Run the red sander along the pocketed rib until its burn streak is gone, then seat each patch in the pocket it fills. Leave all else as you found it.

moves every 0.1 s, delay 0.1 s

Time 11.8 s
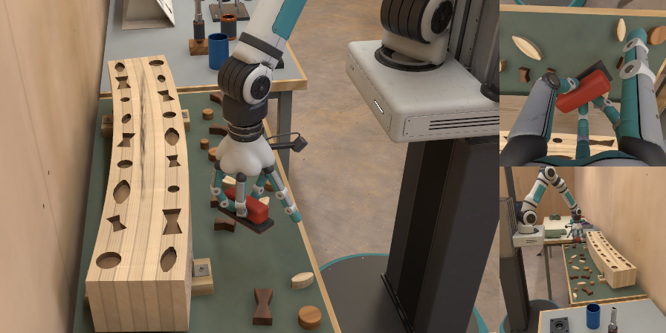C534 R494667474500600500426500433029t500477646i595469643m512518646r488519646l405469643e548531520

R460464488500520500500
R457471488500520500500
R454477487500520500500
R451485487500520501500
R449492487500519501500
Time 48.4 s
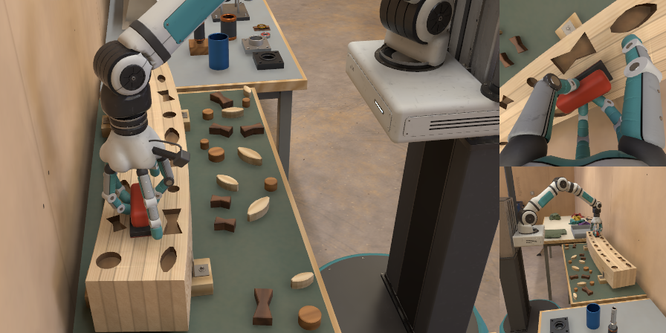C534 R451660464500600500401500485031t500478646i590471645m514520646r487520645l410471645e527550514

R497504537
R496504542
R495504545
R495504545
R496503544
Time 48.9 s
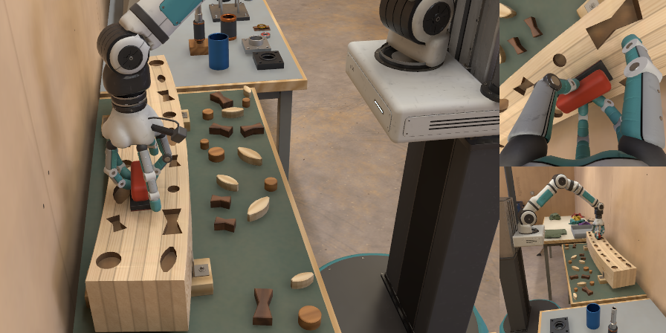C534 R448660485500600500401500485031t500478646i590471645m514520646r487520645l410471645e527545523

R496504544
R496504544m493479489r507480489
R495504545
R495504545
R496504545
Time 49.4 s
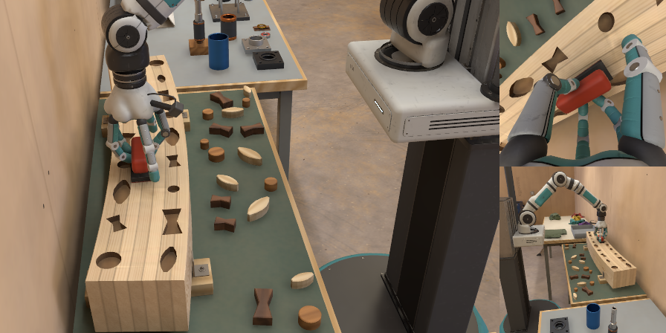C534 R445660507500600500401500485031t500478646i590471645m514519646r487520645l410471645e526542533

R496504544
R496504544
R495504544r506480490
R496503545
R496504544500500501500
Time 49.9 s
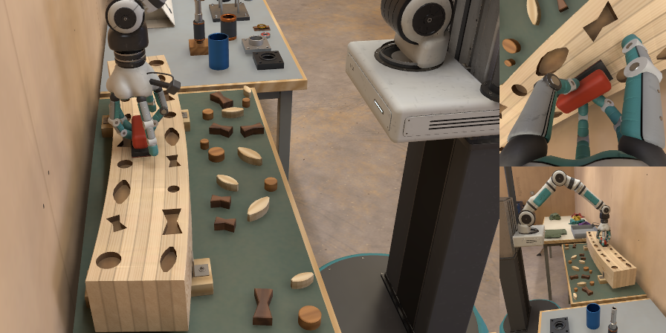C534 R442660529500600500401500485031t500478646i590471645m514519646r487520645l410471645e525541542

R496504544
R496504544
R495504544
R495504544r505479490
R496504545
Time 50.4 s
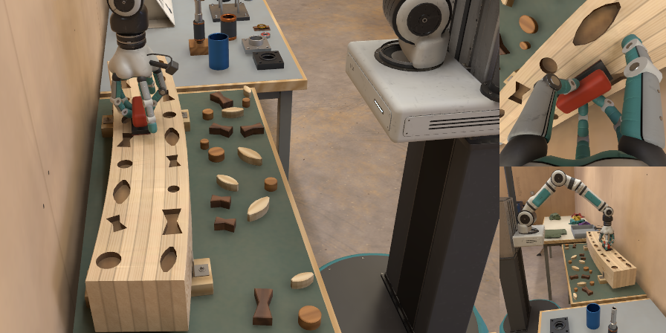C534 R438660551500600500401500485031t500478646i590471645m514519646r487520645l410471645e524541552

R496504545
R496504544
R496504544
R495504544
R495504543
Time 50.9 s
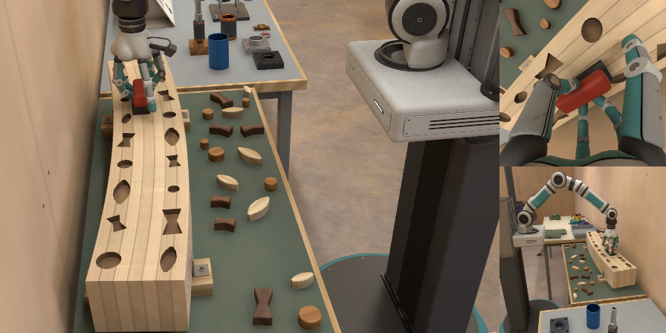C534 R435660573500600500401500485031t500478646i590471645m514519646r486520645l410471645e521544561

R496504543
R496504543
R496504544
R495504544
R496504544
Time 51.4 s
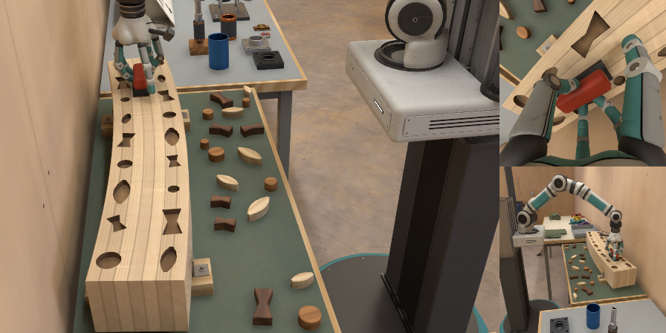C534 R432660595500600500401500485031t500478646i590471645m514519646r486520645l410471645e519550571

R496504543m494479489r504479490
R496504543
R495504543
R496504542
R497504538
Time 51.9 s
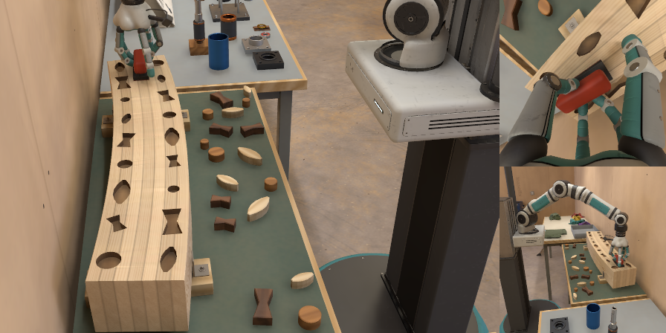C534 R428660617500600500401500485031t500478646i589471645m514519646r486520645l410471645e516559581

R498504532
R498504524
R499504516
R501504508
hold
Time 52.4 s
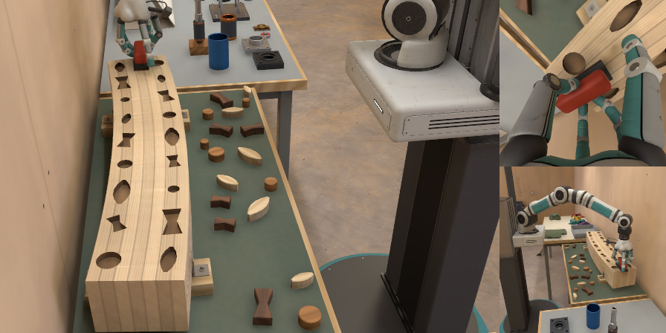C534 R427660628500600500401500485031t500478646i589471645m514519646r486520645l410471645e514564586

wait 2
Rm495479490r503479490l491497494
Rl489497493
Rl489496493
Rm495479489r504479490l488496492
Rl489496492
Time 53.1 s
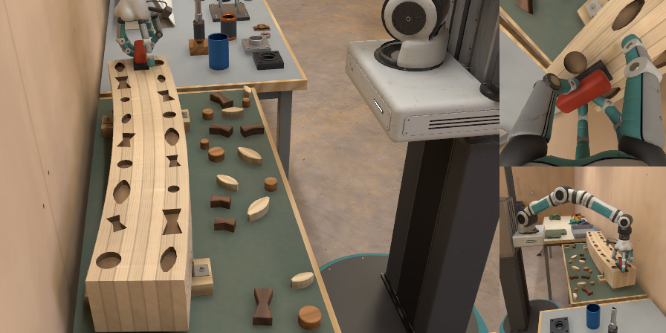C534 R427660629500600500401500485031t500478646i589471645m514519646r486520645l400467639e514565586

Rl491497492
Rl494498494
hold
hold
R501497500
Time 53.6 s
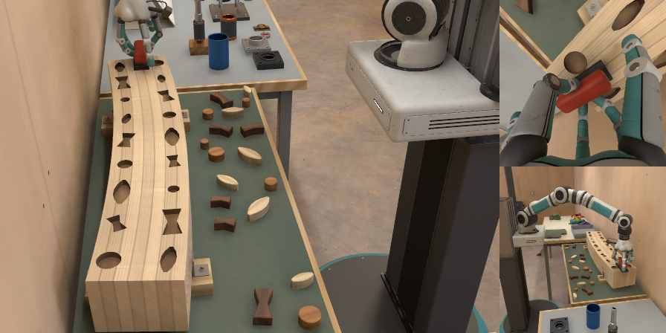C534 R427660629500600500401500485031t500478646i589471645m514519646r486520645l390464630e514565586

R503495499
R507489492500500500500
R514484483
R523485471500498500500
R530490462500495500500
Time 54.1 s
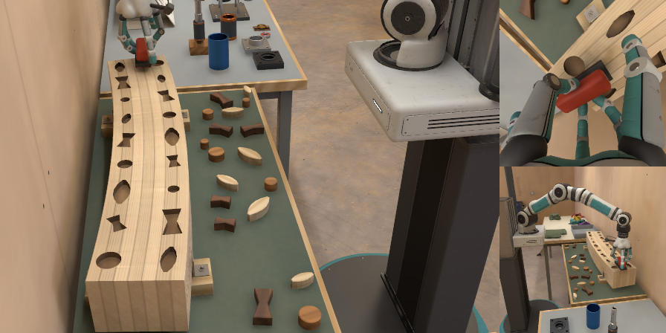C534 R431656624500600500401500485031t500478646i589471645m514519646r486519645l390464630e519555582

R533495457500493500500
R533498457500491500500
R533500457500490500500
R533501457500490499500
R534502457500491499500
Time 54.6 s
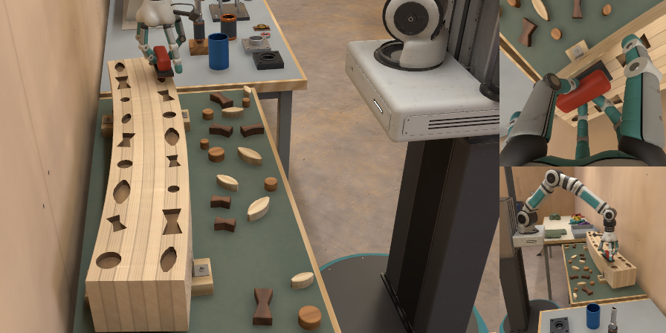C534 R448655601499600501405499470031t500478646i589471645m514519646r486519645l390464630e531537570

R533503458499491499500
R532504457499490500500
R532505457499490500500
R531505457500490499500
R530506456500491499500
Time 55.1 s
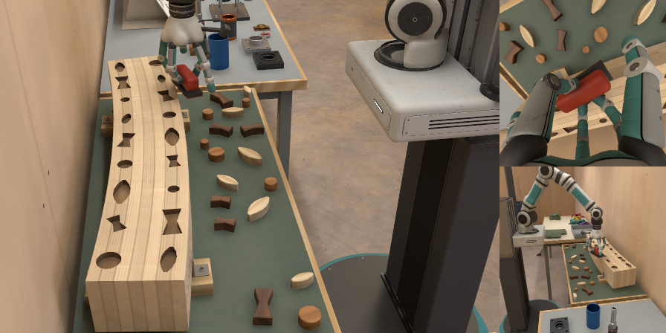C534 R465658578499600500411500454031t500478646i589471645m514519646r486519645l390464630e542528560

R529507455499491500500
R528508456499490500500
R527508455500490500500
R526509455500491500500
R525510454499491499500
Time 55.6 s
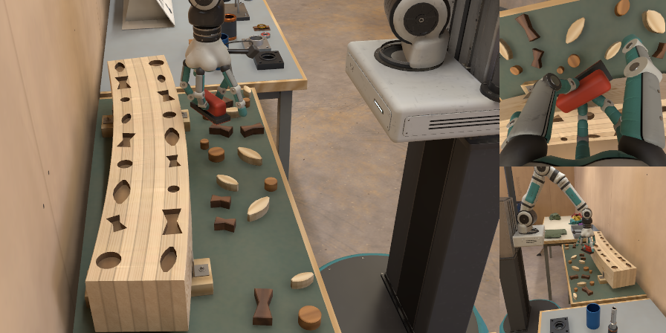C534 R480662554499600501421500439031t500478647i589471645m514519646r486519645l390464630e550524551

R524511454499490499500
R523512454499490500500
R522512454499491500500
R520513453499491500500
R519514453499490500500
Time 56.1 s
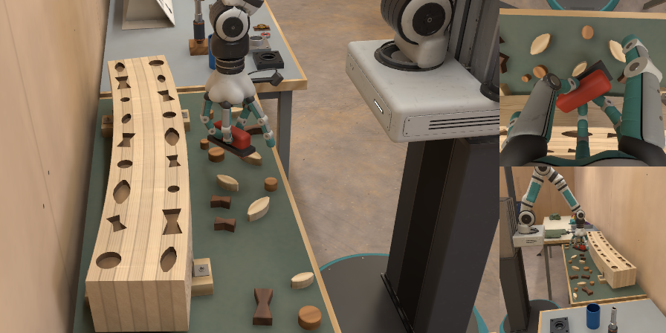C534 R492669528500600501433500426031t500478647i589471645m514519646r486519645l390464630e551524542

R518515453499490500500
R517516453499491500500
R517517453499491500500
R516518454499490500500
R516520455499490499500
